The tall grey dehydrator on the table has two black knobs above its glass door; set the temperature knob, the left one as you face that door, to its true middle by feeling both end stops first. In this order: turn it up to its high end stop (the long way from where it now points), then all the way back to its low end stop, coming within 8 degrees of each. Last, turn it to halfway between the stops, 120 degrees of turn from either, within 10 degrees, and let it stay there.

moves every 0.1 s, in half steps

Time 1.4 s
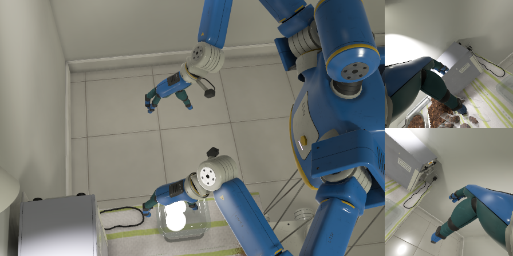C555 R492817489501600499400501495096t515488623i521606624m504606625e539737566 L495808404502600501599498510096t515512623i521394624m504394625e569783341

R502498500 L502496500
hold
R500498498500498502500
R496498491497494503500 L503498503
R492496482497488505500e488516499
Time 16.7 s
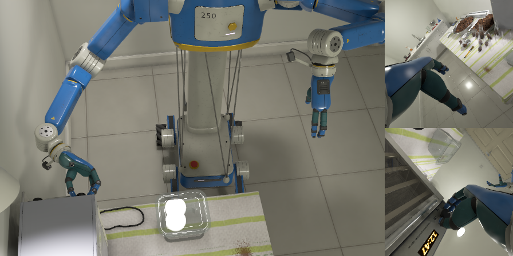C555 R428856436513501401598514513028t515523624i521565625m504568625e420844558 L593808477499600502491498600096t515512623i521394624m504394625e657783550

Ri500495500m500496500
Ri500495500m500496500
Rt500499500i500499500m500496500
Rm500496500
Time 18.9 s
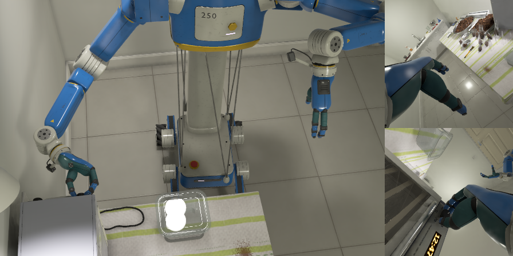C555 R428856436514501401599495514021t515524624i521560626m504560625e423846557 L593808477499600502491498600096t515512623i521394624m504394625e657783550

R500494502505500462500
R500494502503500462500
R500494502504500460500
R500494502506500460500t501515496i500488495
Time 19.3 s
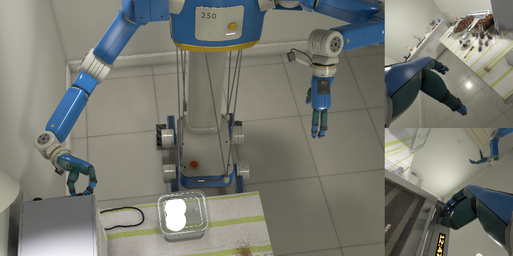C555 R428855436514501401594467513021t515525624i521560626m504560625e427848555 L593808477499600502491498600096t515512623i521394624m504394625e657783550

R500494502505500462500t501514496i500489496m501496498
R500496502503500462500
R500496502503500462500t501517496i499488496m501495498
R500496502505500462500t501514497i499489497
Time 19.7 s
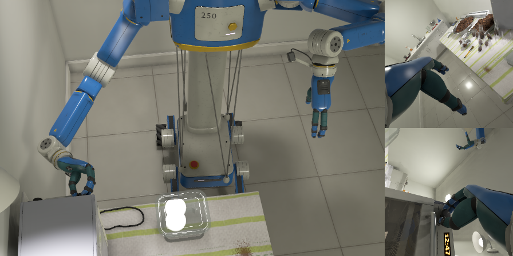C555 R428855436515501401581443511021t515525624i522560625m504560625e431850553 L593808477499600502491498600096t515512623i521394624m504394625e657783550

R499496504505500462500e527514492
R500496502505500462500i499489496m500495498
R500496502504500460500
R500496502506500460500
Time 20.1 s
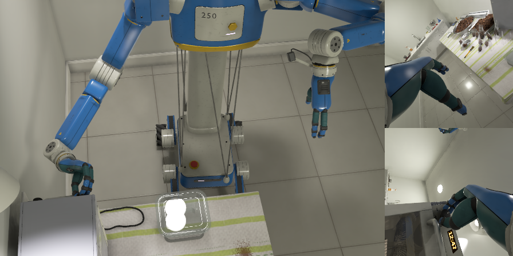C555 R428855436515501401562422509021t515524624i522560626m504560625e436853553 L593808477499600502491498600096t515512623i521394624m504394625e657783550

R498496501505500462500
R497496503505500462500
R498496501503500462500
R498496501503500462500
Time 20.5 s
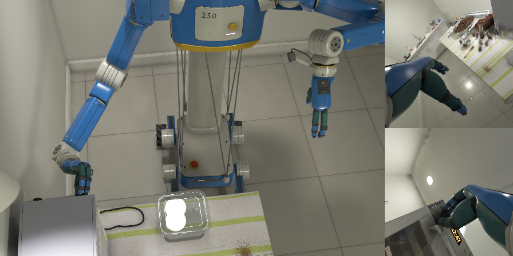C555 R428855436516501401539408505021t515524624i522560626m504560625e440855553 L593808477499600502491498600096t515512623i521394624m504394625e657783550

R497496503506500460500
R497496503506500460500
R497496503503500462500
R498498501503500462500t502515496
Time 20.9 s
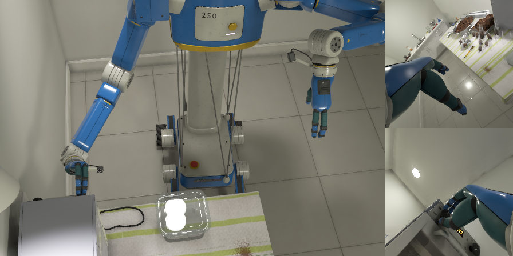C555 R428855436516501401512401501021t515524624i522560626m504560625e445858554 L593808477499600502491498600096t515512623i521394624m504394625e657783550

R498498501505500462500
R497498503505500462500
R497498503505502462500m500496499
R498498501505502462500
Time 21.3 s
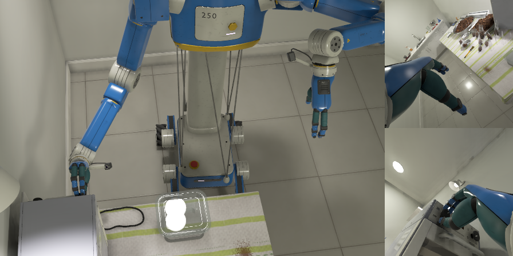C555 R427855436516500401485401497021t515524624i522560626m504560625e451860556 L593808477499600502491498600096t515512623i521394624m504394625e657783550

R498498501506500460500t502515497
R497498503504500460500
R497498503503500462500
R498500501505500462500
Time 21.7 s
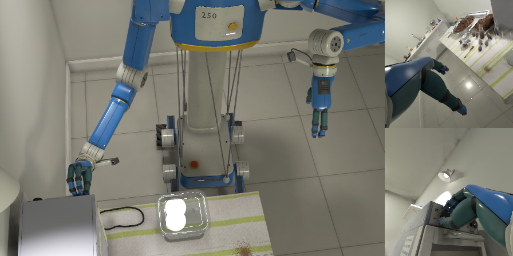C555 R427855436516499401458409494021t515524624i522560626m504560625e456863559 L593808477499600502491498600096t515512623i521394624m504394625e657783550

R496500501506500460500
R495498503506500460500
R498498501505500462500e538506503
R498500501505500462500
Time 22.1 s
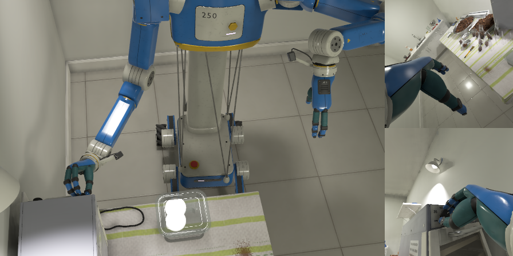C555 R427855436516500401435425490020t516525624i522560626m504560626e463864561 L593808477499600502491498600096t515512623i521394624m504394625e657783550

R498500501503502462500
R498500501505502462500t502516496i498488496
R498500501505500462500
R498500501505500462500t502515496
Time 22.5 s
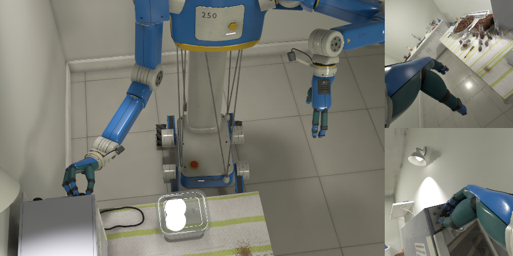C555 R427855436516499401417445487021t516525624i521561626m504560626e469865561 L593808477499600502491498600096t515512623i521394624m504394625e657783550

R498500501505500464500
R498500500504500468500t501514496
R498500501503500472500t500516496i500486495e517500498
R498498501502500474500t500515496i500487495
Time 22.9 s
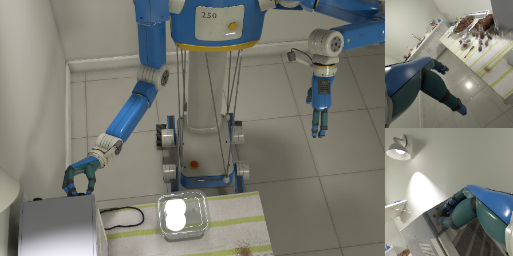C555 R427855436516498401407466486020t517525624i521561626m504560625e474865562 L593808477499600502491498600096t515512623i521394624m504394625e657783550

R498498501503500478500t500514497i500488496
R498498501502500482500t500515496
R500500502501500488500
hold
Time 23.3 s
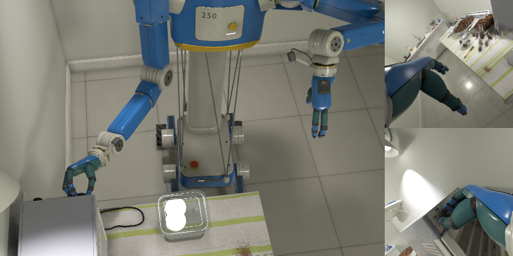C555 R427855436516498401403479485020t515525624i522560626m504560626e478865561 L593808477499600502491498600096t515512623i521394624m504394625e657783550

hold
Rt502517496i498486495m500495498
Rt502519494i498485494m500494497
Rt502520494i498484494e491500502
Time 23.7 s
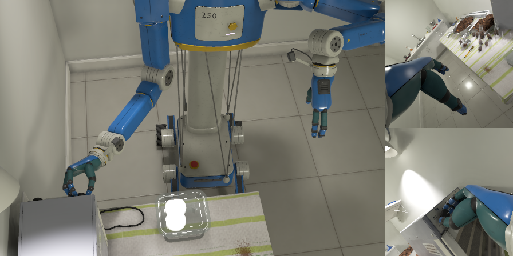C555 R427855436516498401403479485020t516525624i521560626m504560625e478865561 L593808477499600502491498600096t515512623i521394624m504394625e657783550

hold
Re487502503
Re487502503
R498498500e485502504
